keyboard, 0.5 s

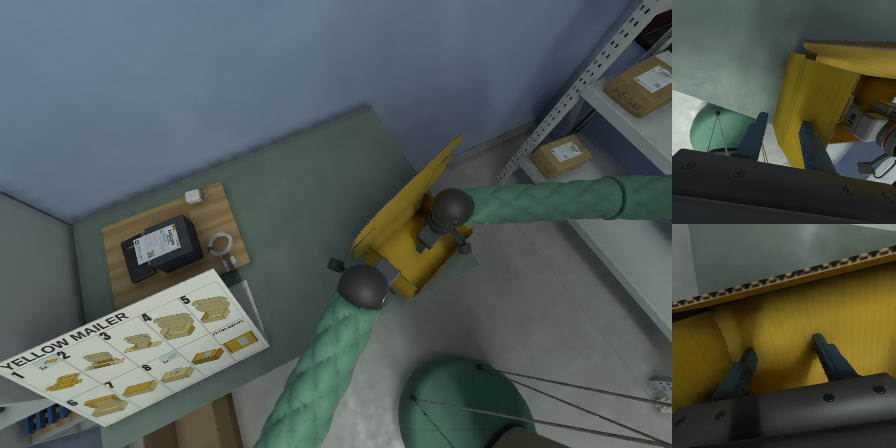R 241 840 306, 0 100 0, -70 0 -71, 70. L 85 723 160, 27 93 27, 65 -38 66, 40. Base. Camera 1655, -3 92 39, 100 3 0

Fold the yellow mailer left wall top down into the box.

R> s1 L> d12 r1 w11 k1 j2 z12 B 0 0 -0.1
